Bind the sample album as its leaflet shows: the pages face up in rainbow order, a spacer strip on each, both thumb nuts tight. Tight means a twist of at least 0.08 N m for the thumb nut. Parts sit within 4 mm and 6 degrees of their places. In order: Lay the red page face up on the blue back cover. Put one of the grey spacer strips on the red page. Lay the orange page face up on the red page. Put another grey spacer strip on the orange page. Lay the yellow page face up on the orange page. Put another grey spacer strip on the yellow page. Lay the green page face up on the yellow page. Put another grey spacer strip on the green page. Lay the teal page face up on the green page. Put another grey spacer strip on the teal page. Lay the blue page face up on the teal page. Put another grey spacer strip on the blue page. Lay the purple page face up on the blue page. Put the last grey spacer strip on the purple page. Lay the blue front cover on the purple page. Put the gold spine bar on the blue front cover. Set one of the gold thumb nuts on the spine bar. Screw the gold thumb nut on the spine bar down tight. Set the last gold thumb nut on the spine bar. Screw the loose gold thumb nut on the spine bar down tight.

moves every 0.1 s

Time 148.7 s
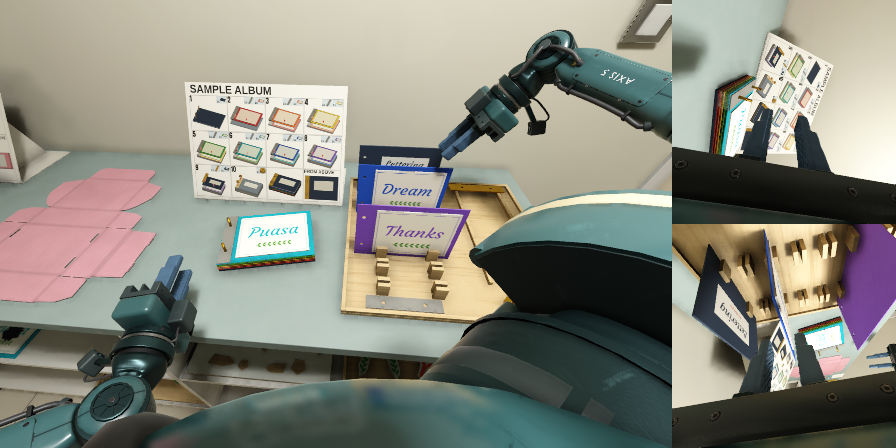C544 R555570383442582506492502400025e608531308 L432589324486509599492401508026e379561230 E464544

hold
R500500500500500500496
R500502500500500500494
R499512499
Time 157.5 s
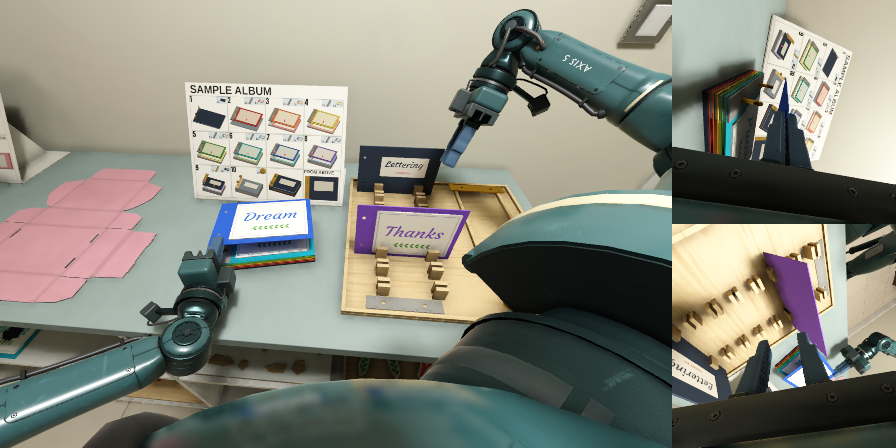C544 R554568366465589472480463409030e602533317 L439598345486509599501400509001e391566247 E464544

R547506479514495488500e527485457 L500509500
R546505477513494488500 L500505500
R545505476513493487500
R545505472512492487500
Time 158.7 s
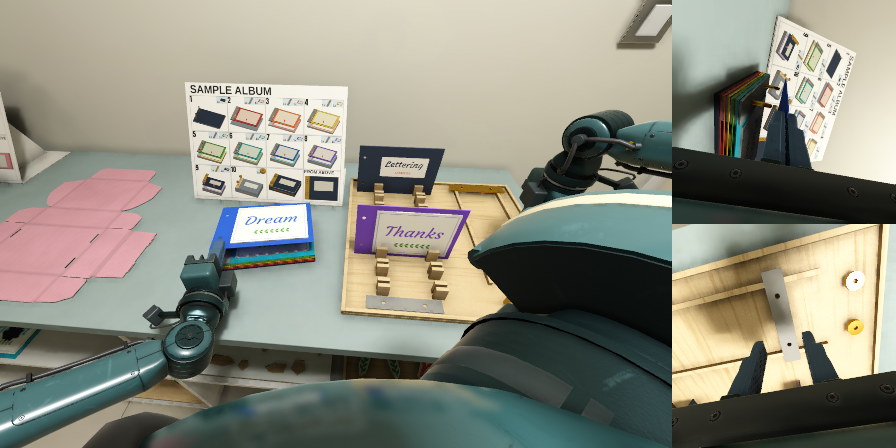C544 R593598345500600499491499400041e617524277 L439600345486509599501400509001e391567247 E464544

R502512499
R501506499
R500503500
hold
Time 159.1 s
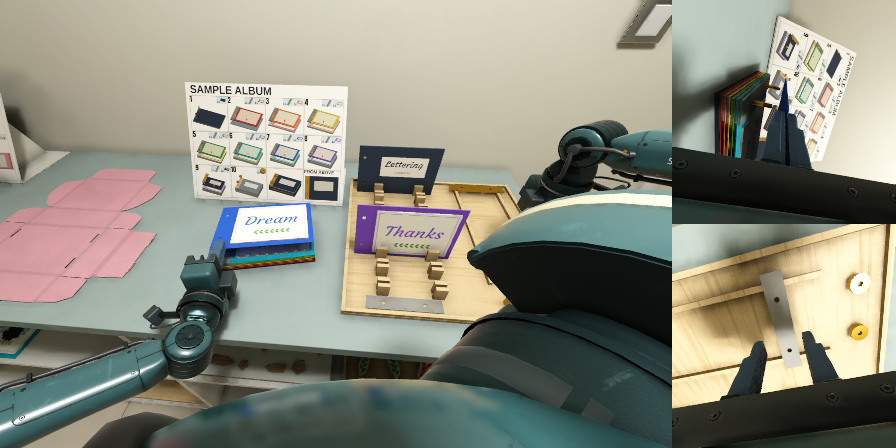C544 R593601345500600500491500400041e617524278 L439600345486509599501400509001e391567247 E464544

hold
hold
L500502500500499500500
L499503500
L499504500
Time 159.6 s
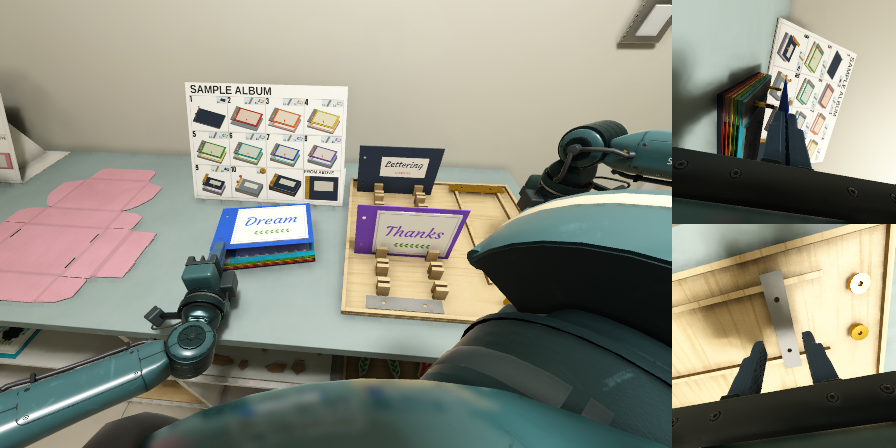C544 R593601345500600500491500400041e617524278 L439601345485509599501400509001e392568247 E464544

L499503501
L500503501
L500502500
L501502499
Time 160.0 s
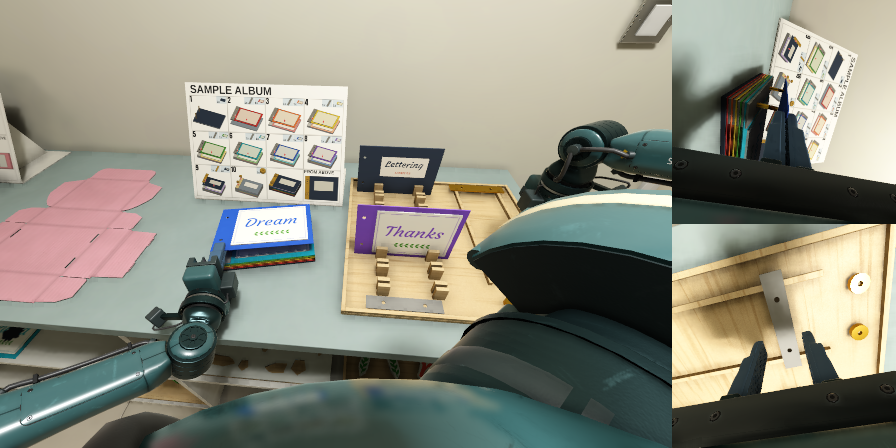C544 R593601345500600500491500400041e617524278 L439602346485509599501400509001e392568247 E464544

L501502500
hold
L500502501
L500503501
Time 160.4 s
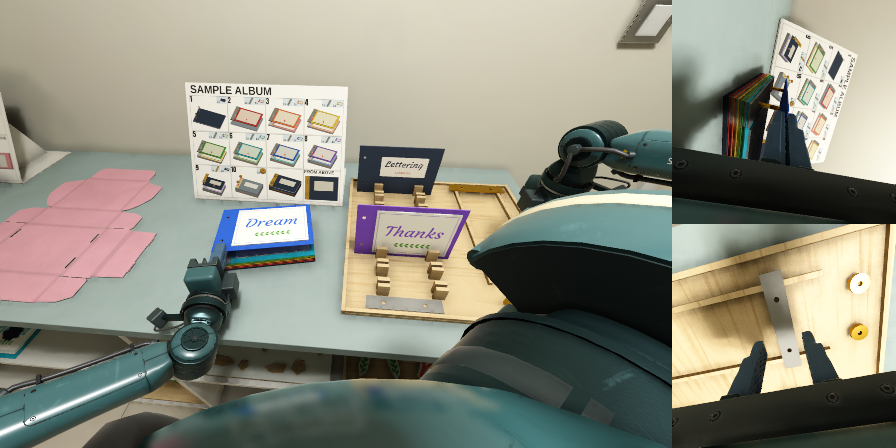C544 R593601345500600500491500400041e617524278 L439603346485508599501400509001e393569247 E464544

R500502500 L499504501
R499512501 L499505500
R499523501 L500504499
R499528501 L501501500
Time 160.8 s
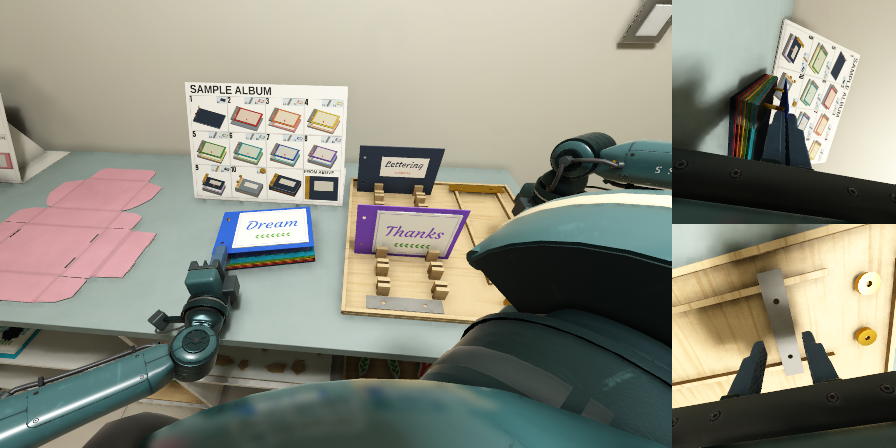C544 R593607345500600499491499400041e617524280 L439604345485509599501400509001e393570247 E464544

R500526500
R500519500 L500501501
R500511500e500505503 L500502501
R500506500 L500503501
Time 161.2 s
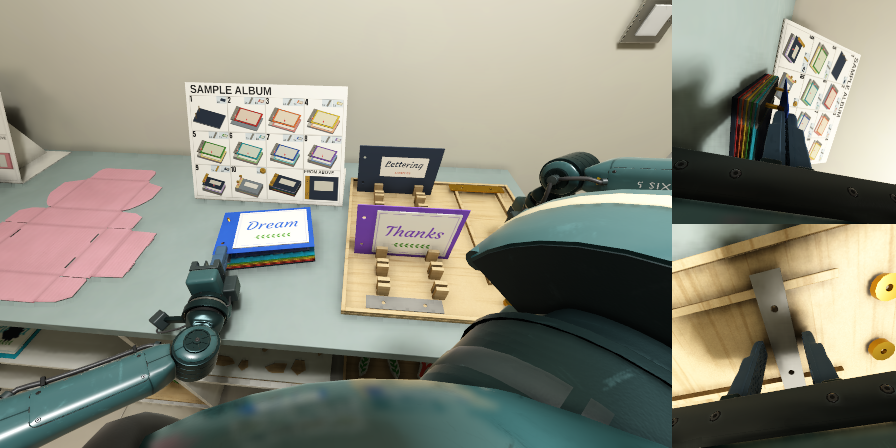C544 R593614345500600500491500400041e616525283 L439605346485509599501400509001e393570247 E464544

L500503500
R500502500
L500501500
hold
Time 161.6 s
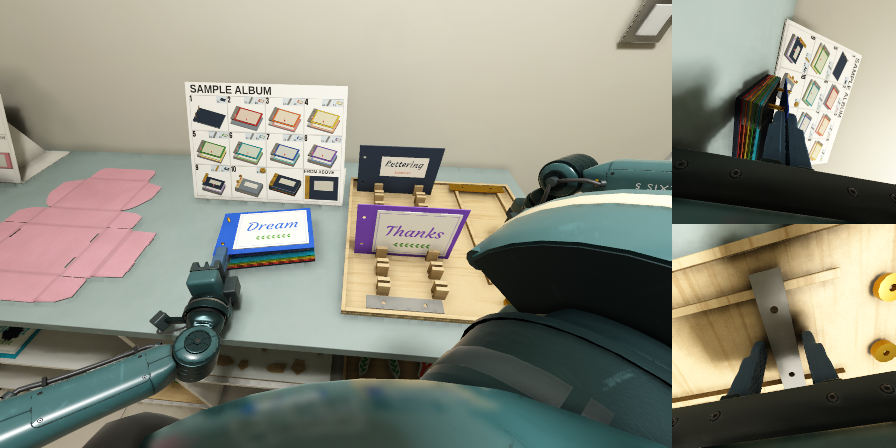C544 R593614345500600499491499400041e616526283 L439605346485509599501400509001e393570247 E464544

R500499500500500500478
hold
R500500500
hold
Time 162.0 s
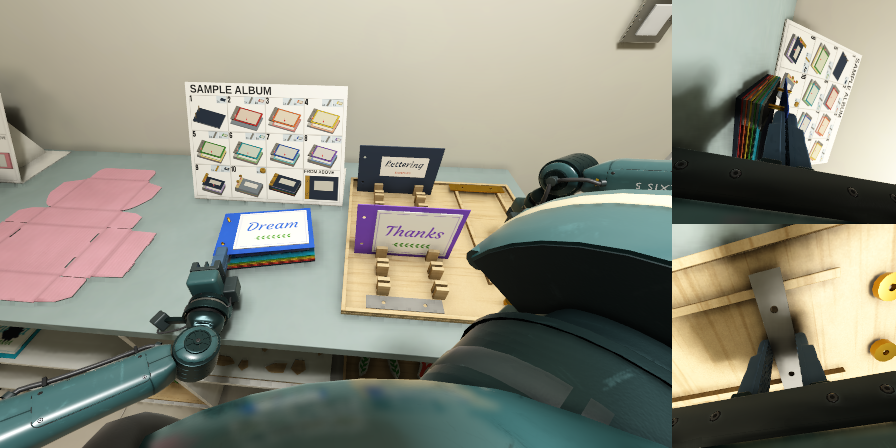C544 R593614345500600500491500400027e616526283 L439605346485509599501400509001e393570247 E464544

R500498500
R500487500
R501475500500500500490
R501470499
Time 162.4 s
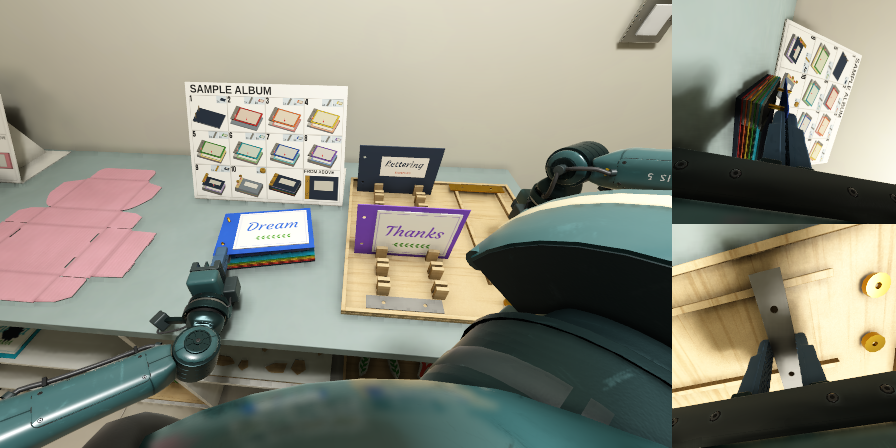C544 R593607345500600500491500400027e617525281 L439605346485509599501400509001e393570247 E464544

R500472499
R500482500
hold
R500500500
hold
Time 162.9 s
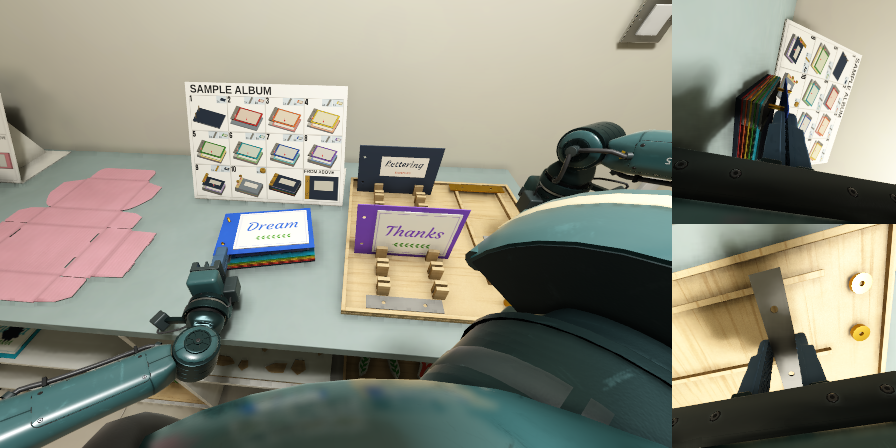C544 R593601345500600499491499400027e617523278 L439605346485509599501400509001e393570247 E464544

hold
hold
R495487501500497500500e501503497 L500500500500500500514
R490473501500495500500 L500500500500500500511
R485460501500493500500
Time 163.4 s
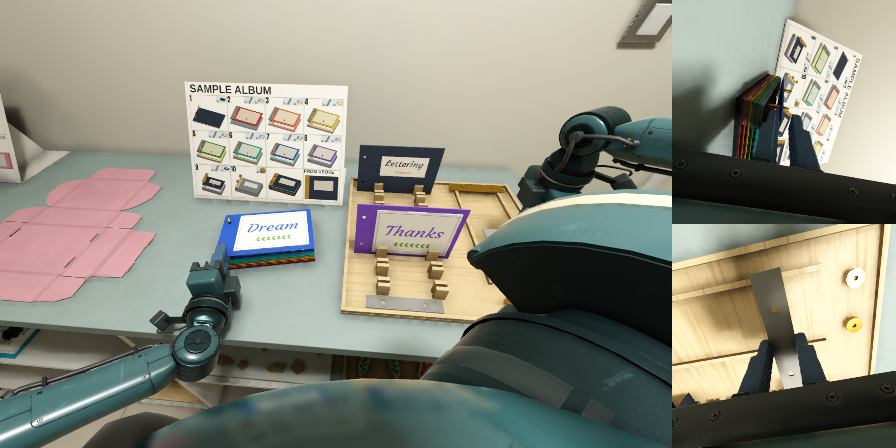C544 R590594346500600500496500400027e617523278 L439605346485509599501400509012e393570247 E464544

R482454501500491500500 L500500498
R474454502500488500500 L501500490
R466460504499485500500e499505519 L502499480
R457473505499483500500 L502496471500500499500
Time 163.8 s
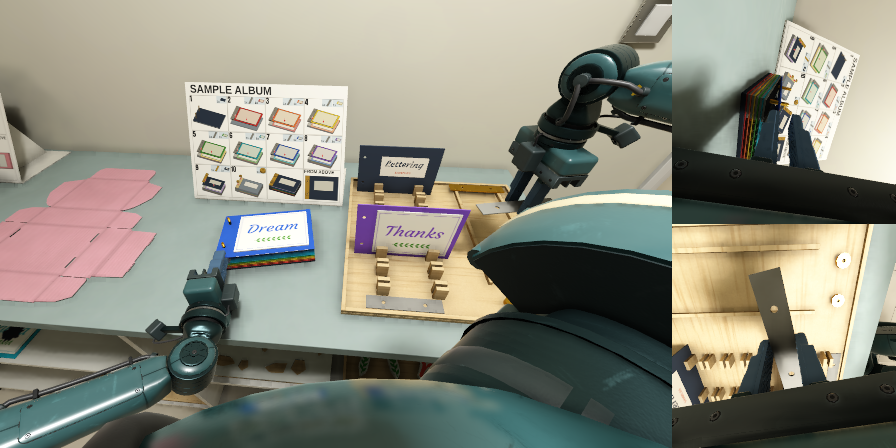C544 R579576347500600500515500401027e616523281 L440605340485509599501400509012e392571245 E464544

R451485506500482501500 L499490466501500498510
R447494506500481501500 L491477466501500496500
R446498506500481500500 L482466471501500494513
R445499506500481500500 L481465479501500494500
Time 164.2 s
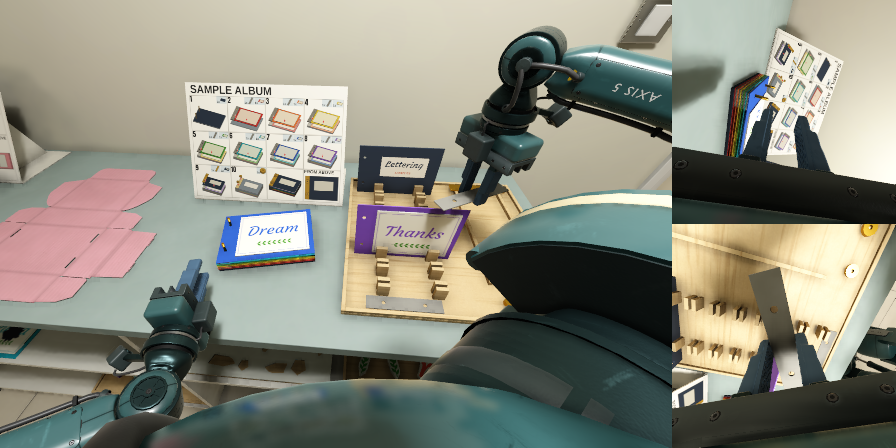C544 R557573350500600500541500409027e612527298 L435595327486509599494401508026e383567234 E464544

R445499505500481500500 L485473486501500496500
R446499505500481500500 L492485493501500498500
R446500505500481501500 L497495498
R446501505499482501500
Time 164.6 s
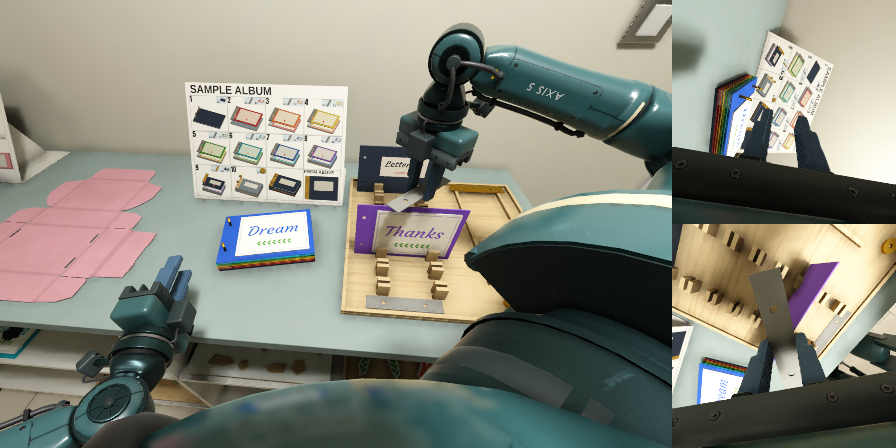C544 R534573352500600499565500424027e601534319 L432589324486509599491401508026e379562229 E464544

R446502504500482500500
R446501504500481500500
R446500504500481500500e453511534
R447500504500481501500e454506528 L500500500
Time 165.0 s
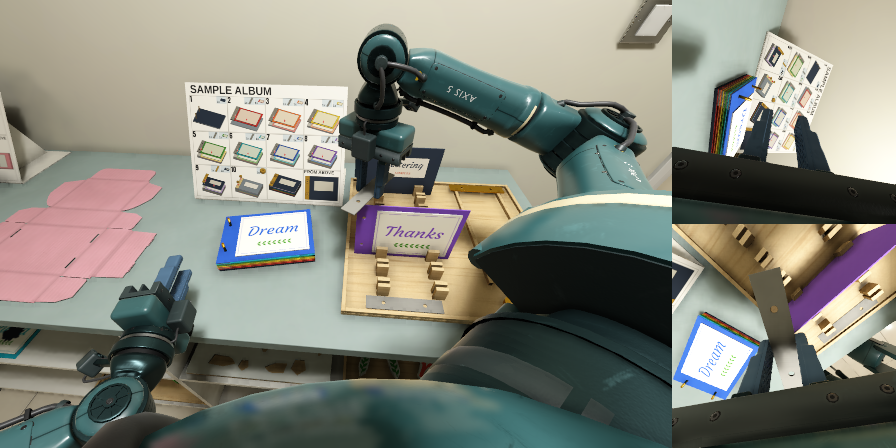C544 R511574354501600499583499444027e582541336 L432589324486509599491401507026e379563229 E464544

R448501504500481501500e453499524
R447502505500481501500e456490520
R447503506501482500500
R447507506501483501500
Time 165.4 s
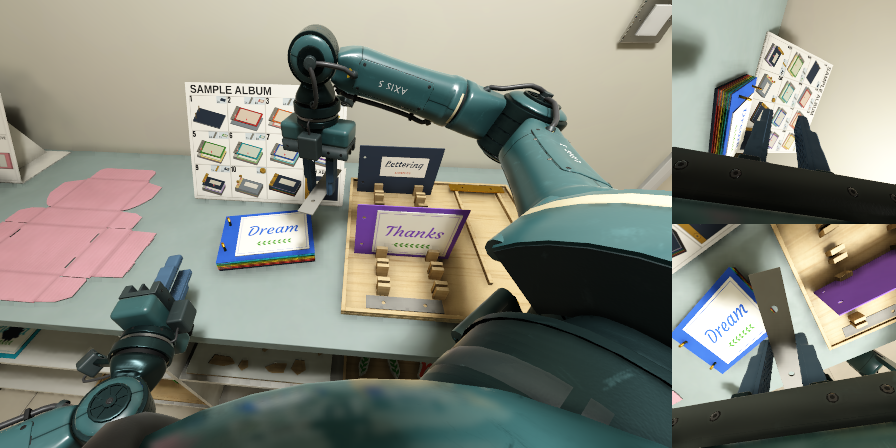C544 R488574357501600499595499468027e562539345 L432589324486509599491401508026e379562229 E464544

R448513506500484501500
R450520506500485501500
R452525506500486500500
R454530505501487500500
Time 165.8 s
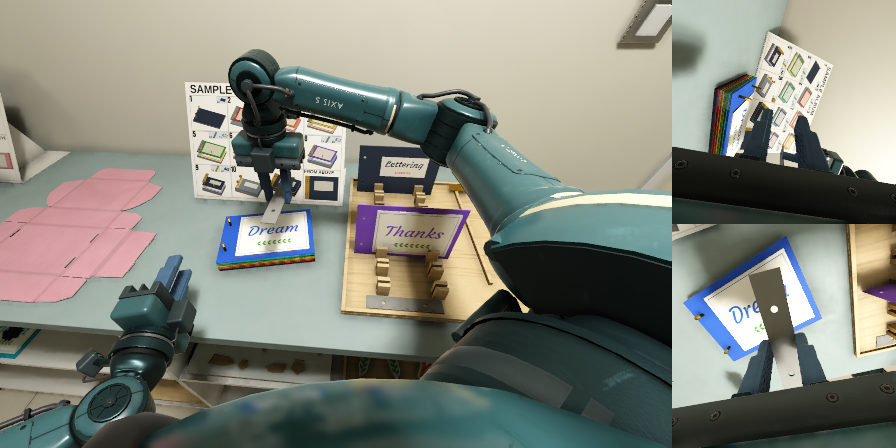C544 R467583359501600499599499489027e542542348 L432589324486509599491401508026e379562229 E464544

R456533505501488501500
R457535505500489501500
R459534505500490501500
R464531503500491501500
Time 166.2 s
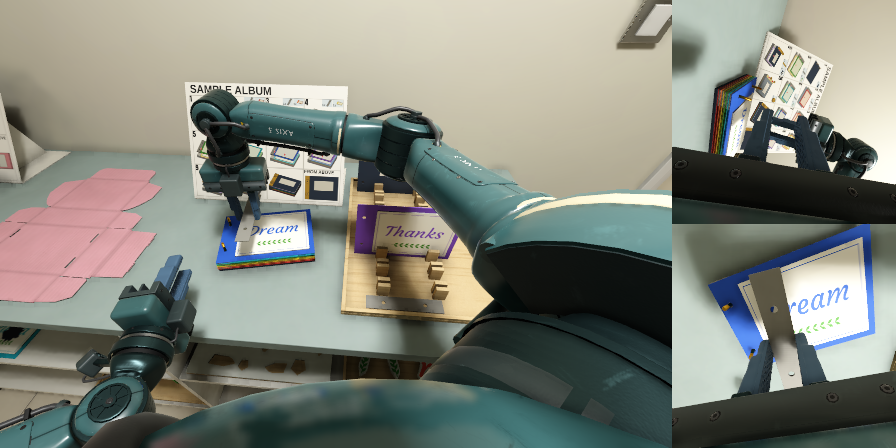C544 R449597361501600499600499506027e524546345 L432589324486509599491401508026e379562229 E464544

R471526502500493501500
R481518502500495501500
R489510502
R494505501
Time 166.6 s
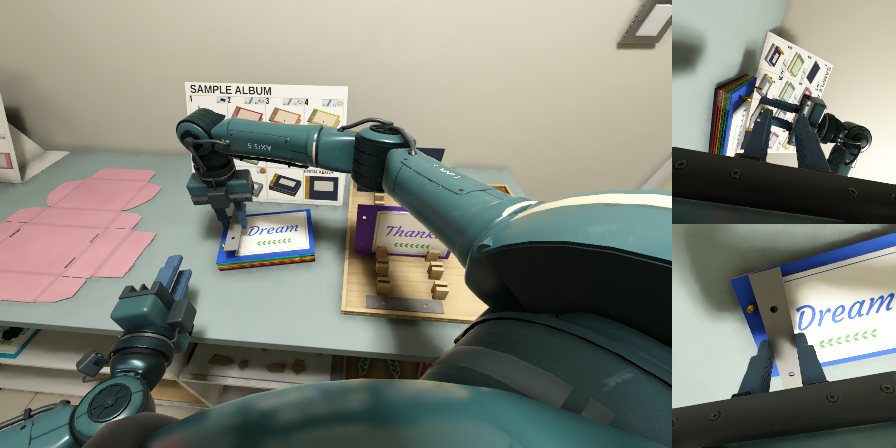C544 R442603362500600499599500512027e515549342 L432589324486509599491401508026e379562229 E464544

R497503500500499500500
hold
R500500501
hold
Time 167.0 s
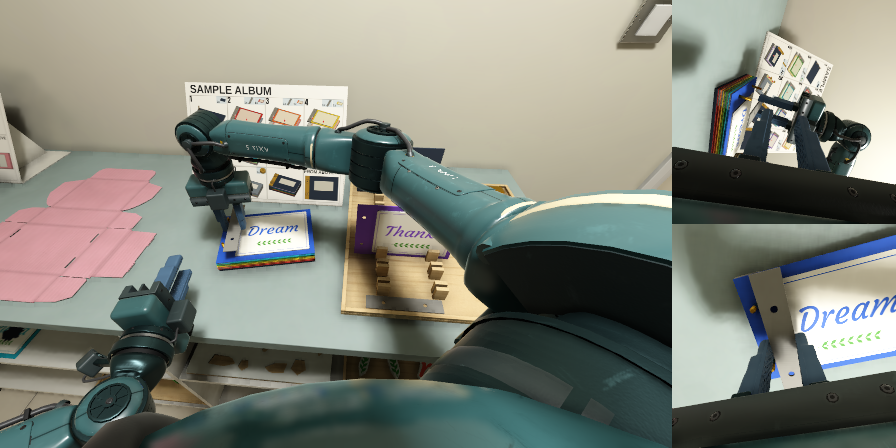C544 R441604362501600499599500513027e513549342 L432589324486509599491401508026e379562229 E464544

hold
R494500499
R488501499501500500500
R485502498
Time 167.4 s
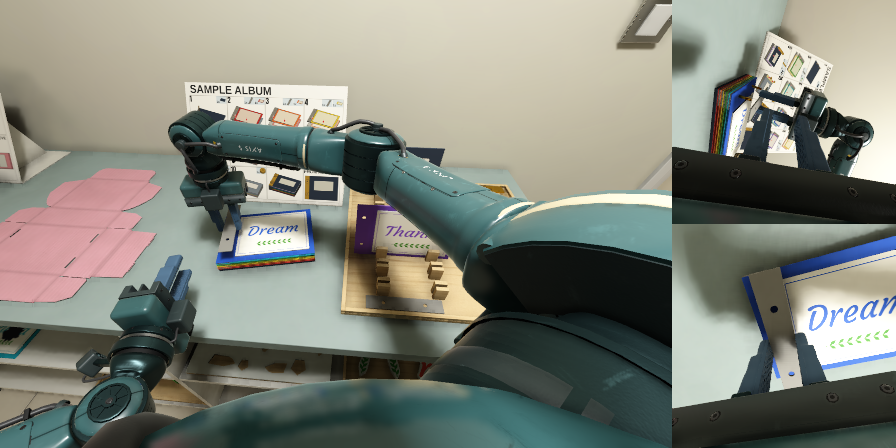C544 R438604362501600499599499513027e511549341 L432589324486509599491401508026e379562229 E464544

R488502499501501499500
R493502500
R497503500
R499503501
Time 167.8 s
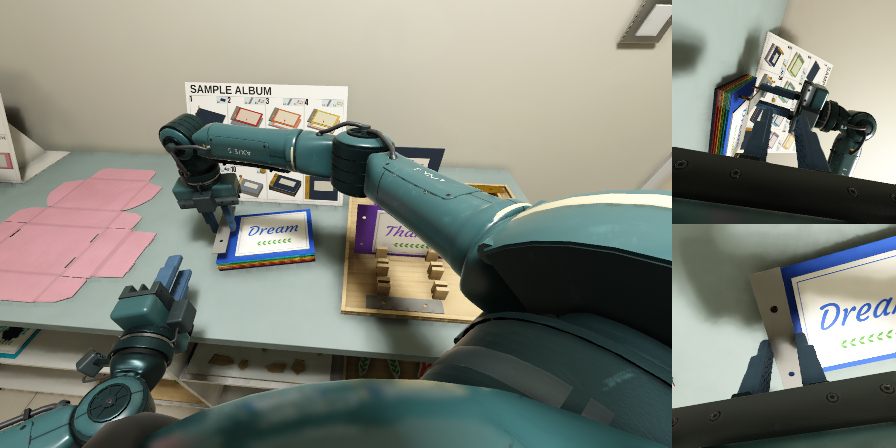C544 R435605361501600500599499512027e506549339 L432589324486509599491401508026e379562229 E464544

R500503501
R499502500
R499502499
R500501499
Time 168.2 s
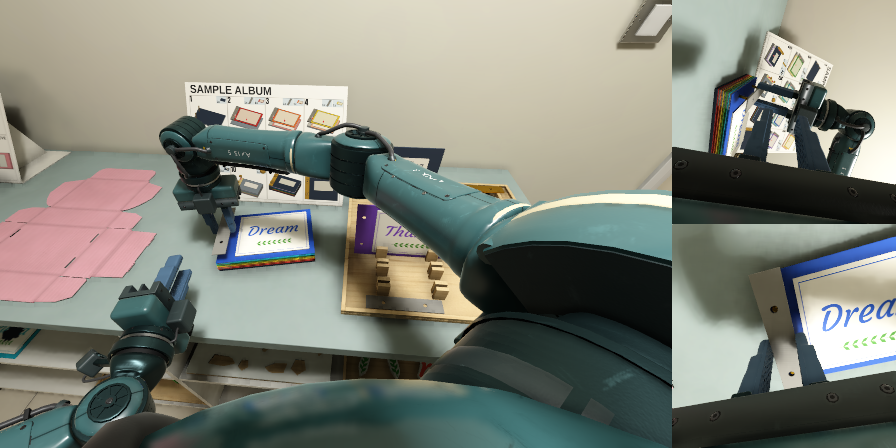C544 R435606361501600500599499512027e506549339 L432589324486509599491401508026e379562229 E464544

R501501499
R501501500
R500502501
hold
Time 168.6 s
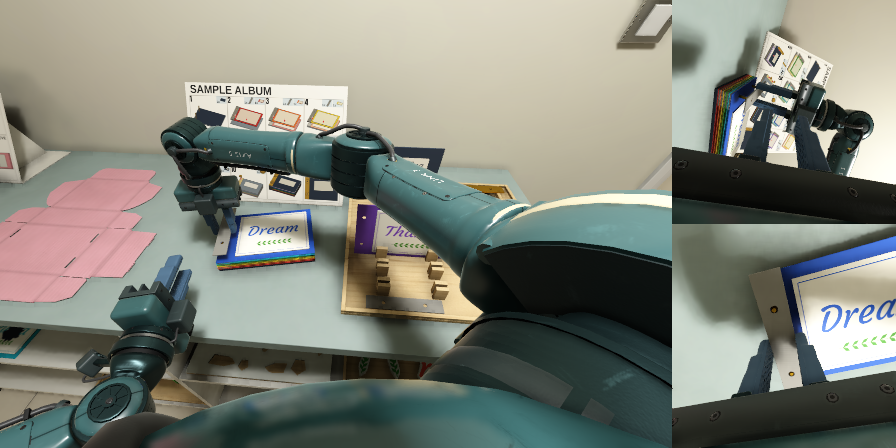C544 R435606362501600500599499512027e506549339 L432589324486509599491401508026e379562229 E464544

R499502500
R500502500
R500502500
R500502500
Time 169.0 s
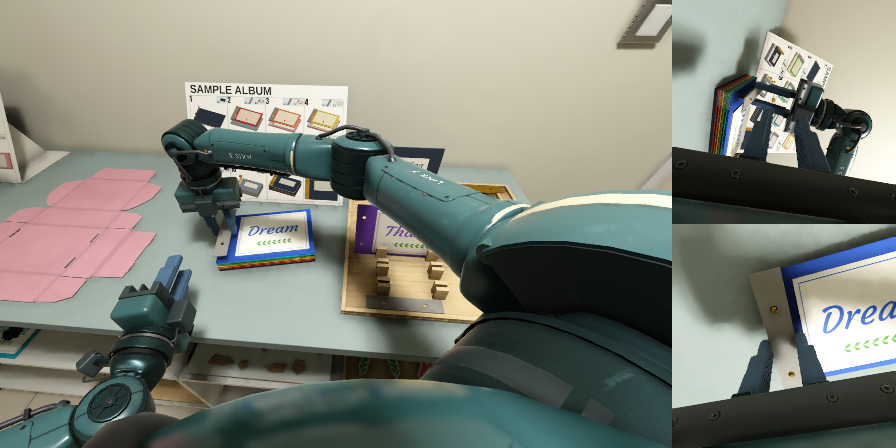C544 R435607361501600500599499512027e506550338 L432589324486509599491401508026e379562229 E464544

hold
R500500500
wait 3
R500505500
R500510500500500500514
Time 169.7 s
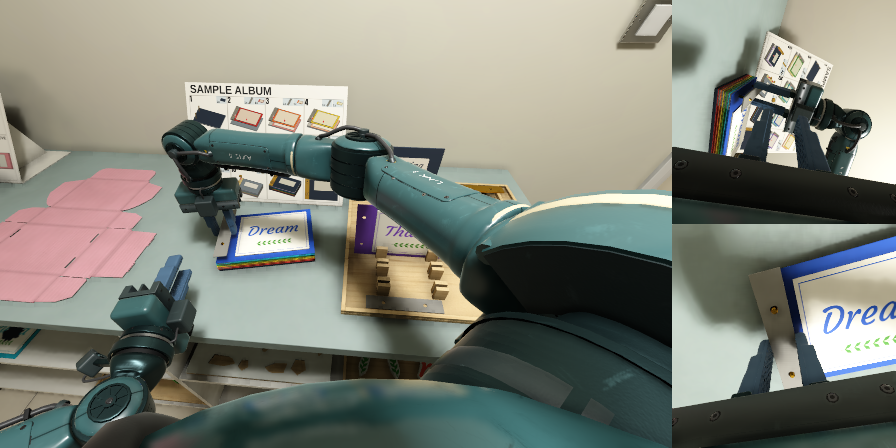C544 R435608362501600500599499512027e506550338 L432589324486509599491401508026e379562229 E464544

R500509500500500500509
hold
hold
R500498500
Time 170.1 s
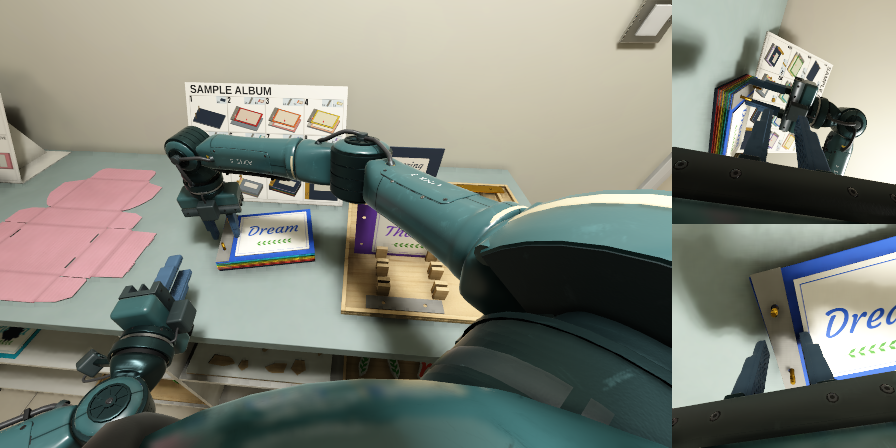C544 R435610361501600500599499512036e506551338 L432589324486509599491401508026e379562229 E464544

R501487500
R505475499500502501500
R516468497498507502500
R528468496496512504500
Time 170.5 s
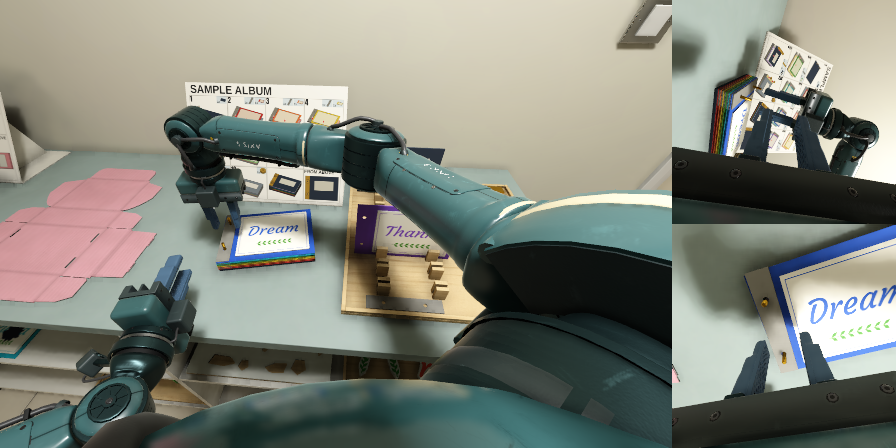C544 R440600361499600498600501505036e511548341 L432589324486509599491401507026e379562229 E464544

R538471495495515505500
R542472494495517505500
R543474494495518505500
R542474495494518505500
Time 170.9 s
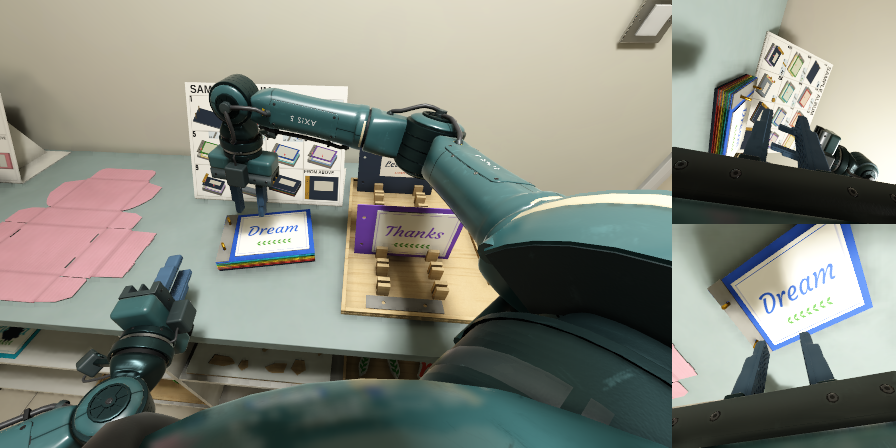C544 R457588358490599494598509481036e532546347 L432589324486509599491401507026e379562229 E464544

R541474496494517504500
R540474496494517504500
R540475495494518505500
R542477495494518505500
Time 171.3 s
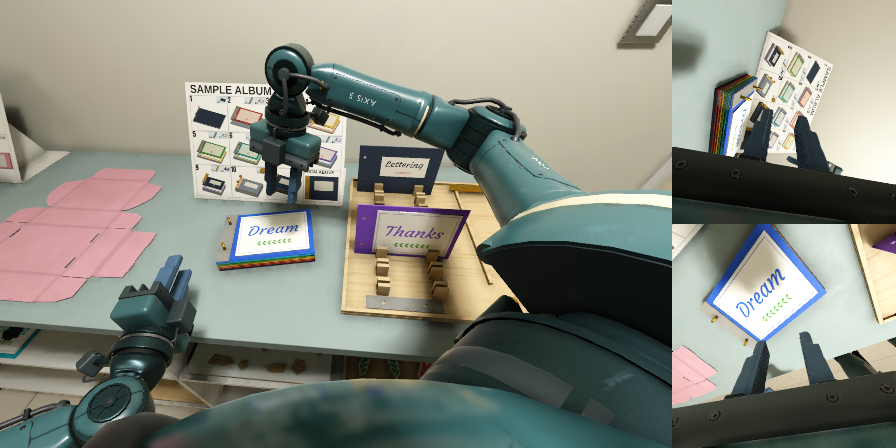C544 R474577356480597490589513456036e552544346 L432589324486509599491401507026e379562229 E464544

R542480495494517505500
R542484495495517505503
R541487495495517505500
R541490496494517505494
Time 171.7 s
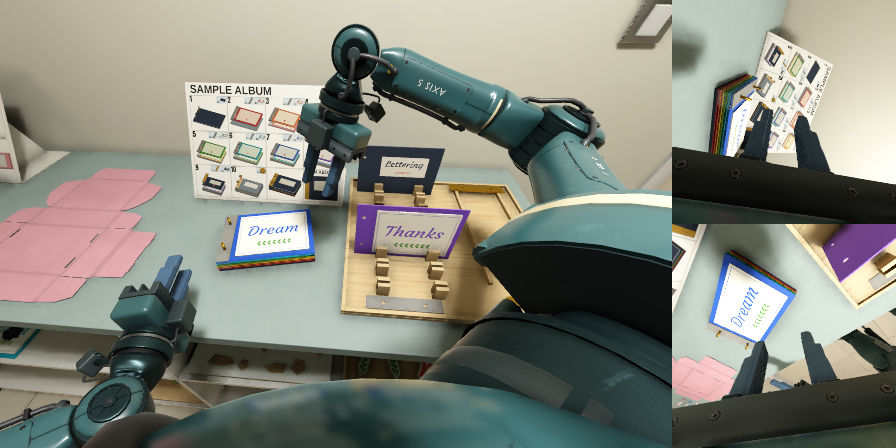C544 R491571354470595489574516434039e573542340 L432589324486509599491401508026e379562229 E464544

R541494496494517505500
R540498496495518505495
R540500496495518505500
R540500495494517505500
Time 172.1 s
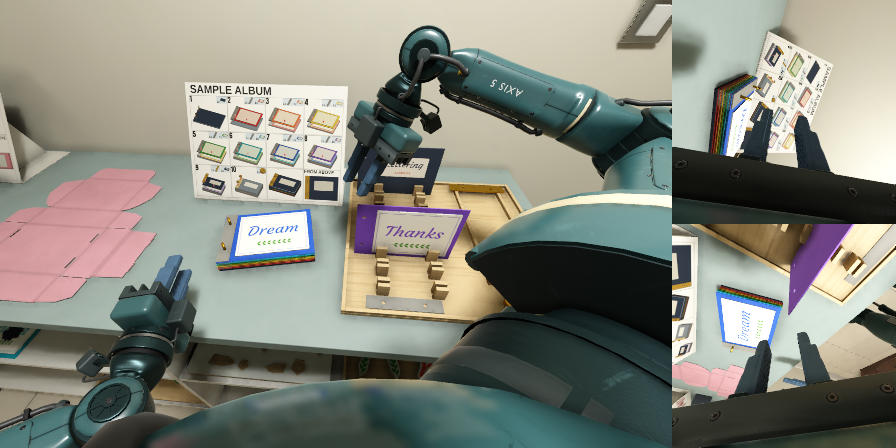C544 R508570352460591491553515417031e593538327 L432589324486509599491401508026e379562229 E464544

R540500495494517505500
R541500496495517505497
R542501497495517505507
R543501496495517505500e525482450
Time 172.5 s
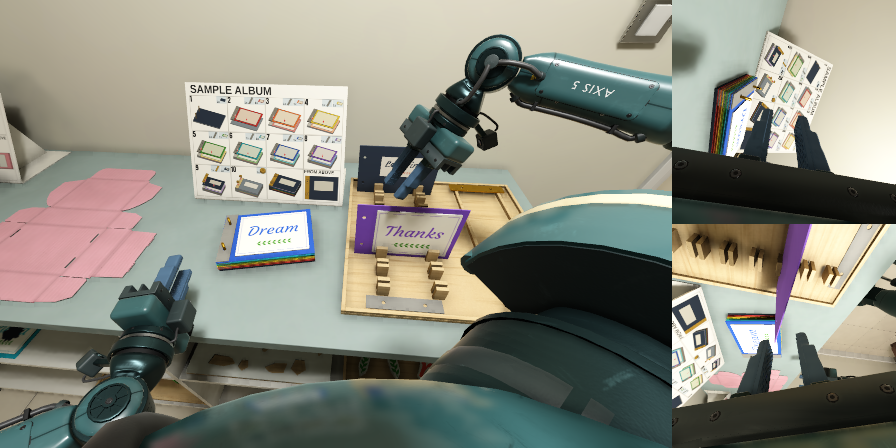C544 R526570350452587496529511405028e608529307 L432589324486509599491401507026e379562229 E464544

R543500497495517505500
R542500498495517505497
R541501498495517505500
R539501497495516504500
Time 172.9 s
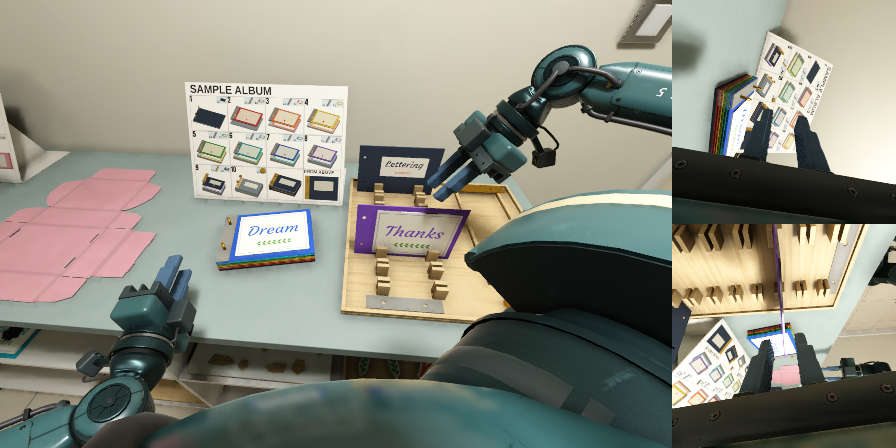C544 R543570348445583503504506400025e615523287 L432589324486509599491401508026e379562229 E464544

R533500497496513503500
R525500499497510503500
R514500500
R505500500499502500503
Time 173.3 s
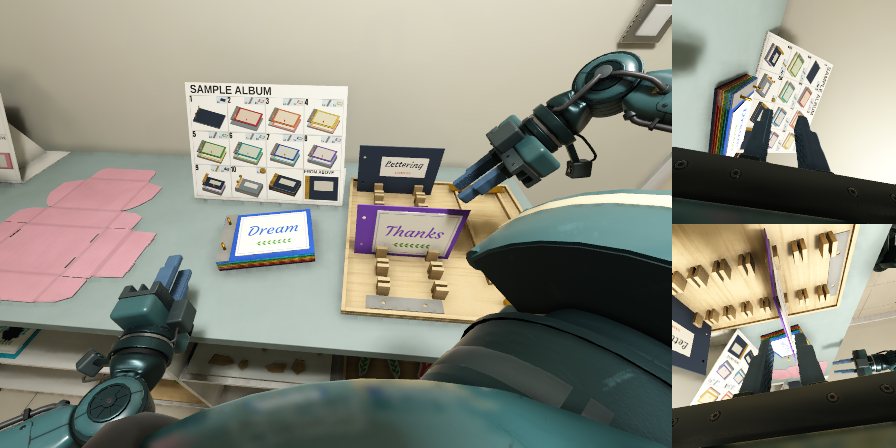C544 R552570348442581506492502400025e616522277 L432589324486509599491401508026e379562229 E464544

hold
R499500500500500500497
hold
hold
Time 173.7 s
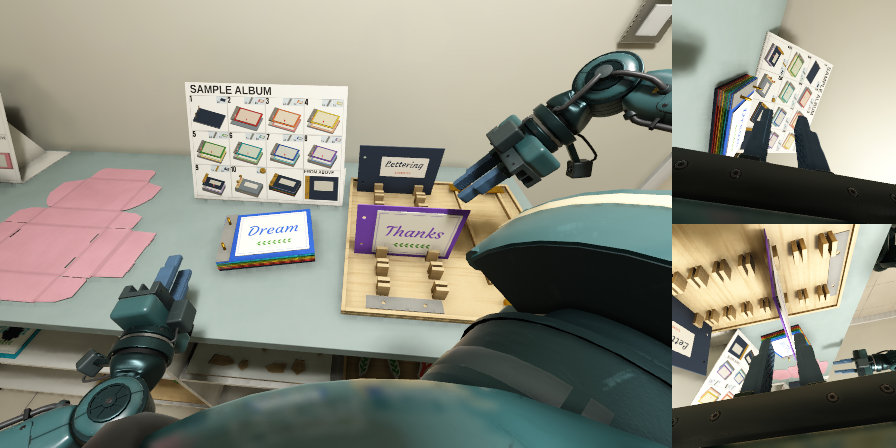C544 R552570348442582506492502400024e616522277 L432589324486509599491401508026e379562229 E464544

R500500500
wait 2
R500512500
R500524500500500500497
R500531500500500500507
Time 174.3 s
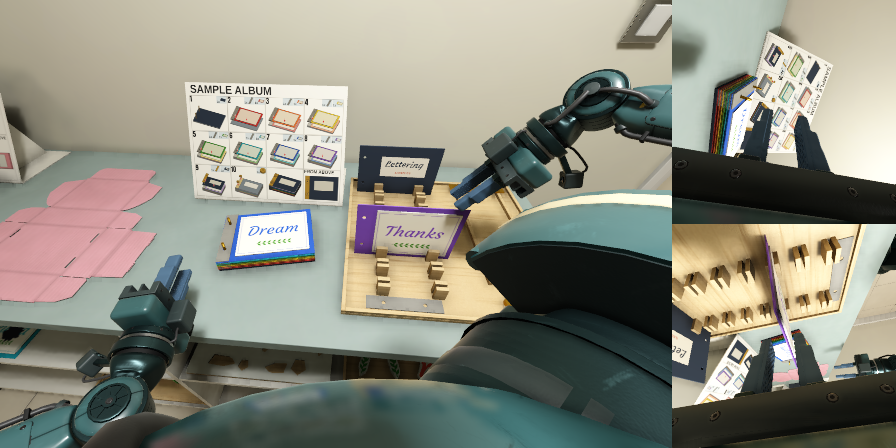C544 R552577348442581506492502400021e616522278 L432589324486509599491401508026e379562229 E464544

R500529500e501506503
R500522499
R500513499
R500507500
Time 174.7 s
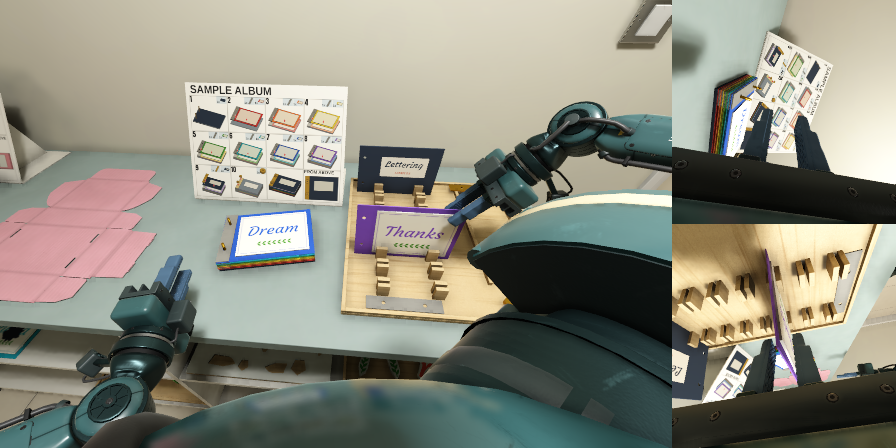C544 R552585348442581507492502400021e617524279 L432589324486509599491401508026e379562229 E464544

R500503501
R500502501
hold
hold
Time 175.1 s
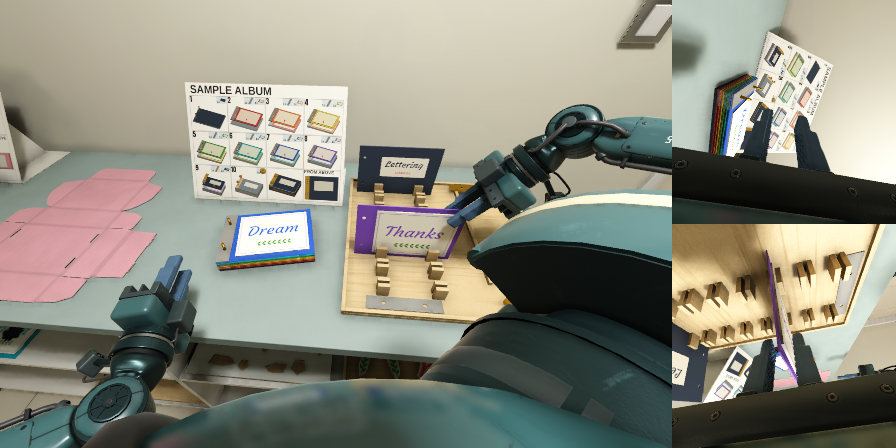C544 R552586348442582507492502400021e617524279 L432589324486509599491401508026e379562229 E464544

R500499500500500500479
hold
hold
hold
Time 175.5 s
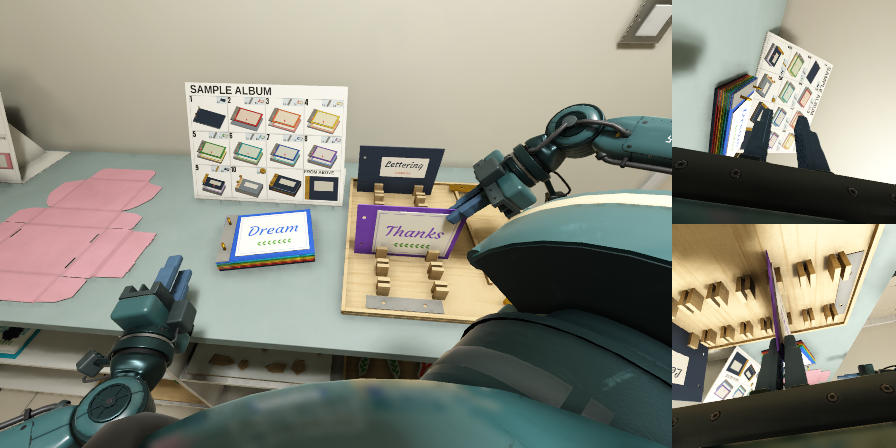C544 R552585348442582506492502400004e617524279 L432589324486509599491401508026e379562229 E464544

hold
R500500500
R500498500
R500487500
R500472500
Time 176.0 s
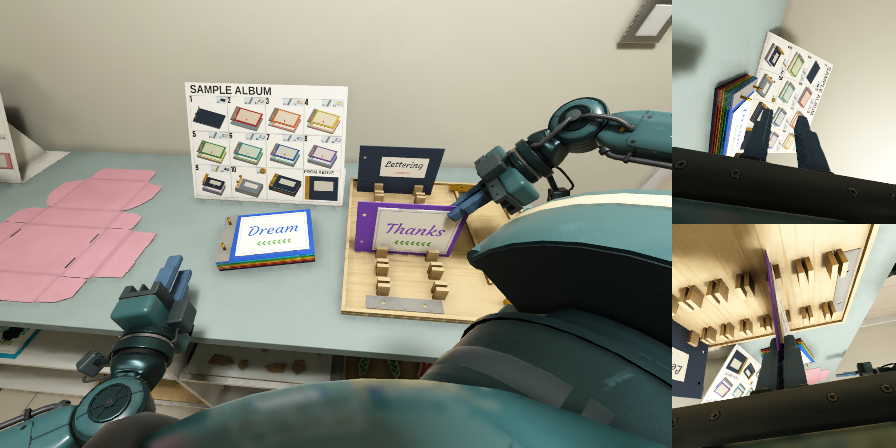C544 R552582348443582506492502400003e617523279 L432589324486509599491401508026e379562229 E464544

R500458501
R500449501
R499445501
R498444500
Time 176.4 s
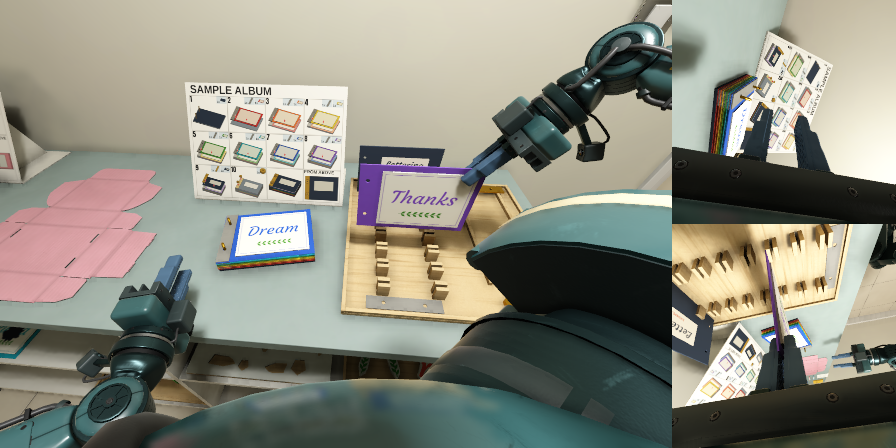C544 R552561348443582507491502400003e616521277 L432589324486509599491401507026e379562229 E464544

R498446501e498499511
R497450501498500500500
R487465505493500501500
R475483508488500501500
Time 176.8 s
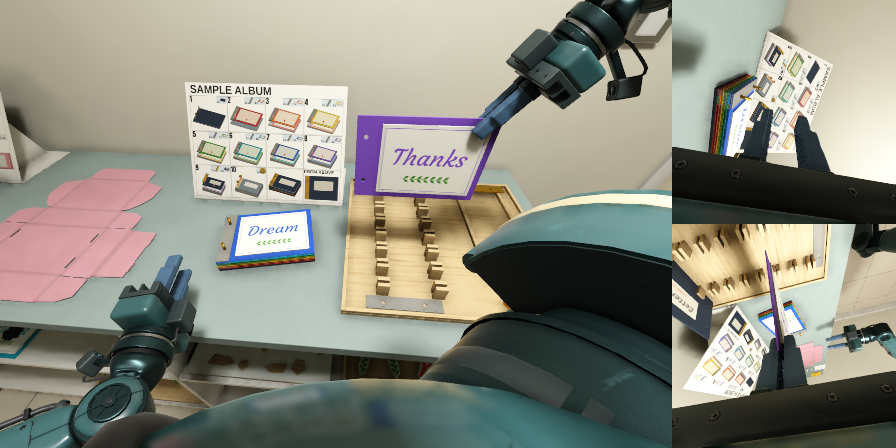C544 R548542349443582501491496400003e615520285 L432589324486509599491401507026e379562229 E464544

R467500511484499502500
R465510511482499502500
R465513510481500502500
R465513510481500501500
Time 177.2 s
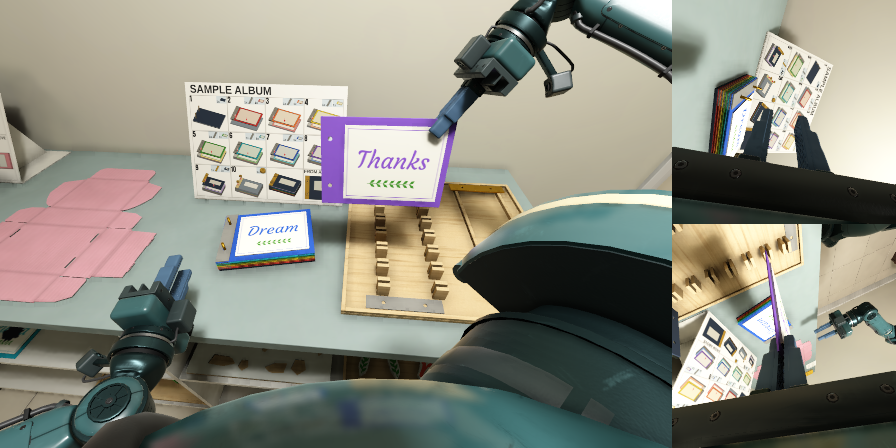C544 R534546353441578479493469405003e609524305 L432589324486509599491401508026e379562229 E464544

R465513512482500501500
R464514513482500502500
R463513513482500502500
R462513513481500502500 L501499501501500500500
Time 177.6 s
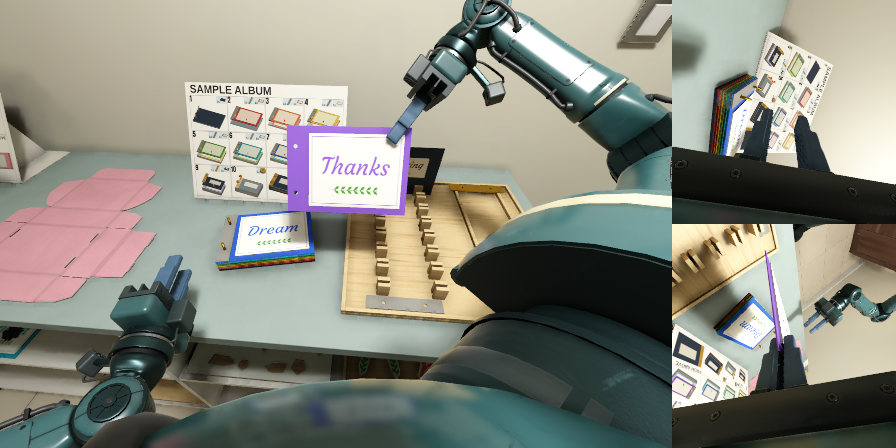C544 R518551358440568459494445417003e596538324 L432589324486509599491401508026e379562229 E464544

R462512512481499501500 L504495504505501501500
R463512512482499501500 L508491509509503502500
R463511512482500501500e460516523 L513486513513505503500
R463510513481500502500 L515483515517507503500
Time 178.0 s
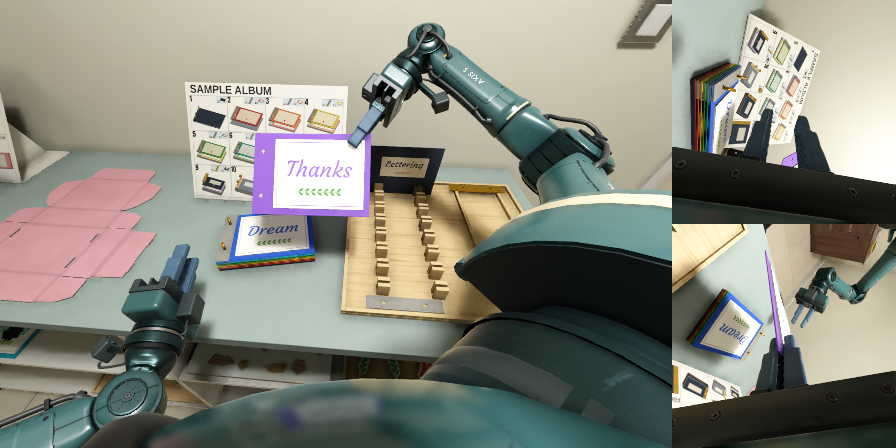C544 R503556364439554441496424435003e578549337 L436585328491494599494400493026e381564231 E464544

R464509514481500502500 L517481516518507503500e510506515
R466510514482500501500 L517482515518507503500e511505517
R470508512485500501500 L515484514516506503500
R474506509488500501500 L512488511513505503500
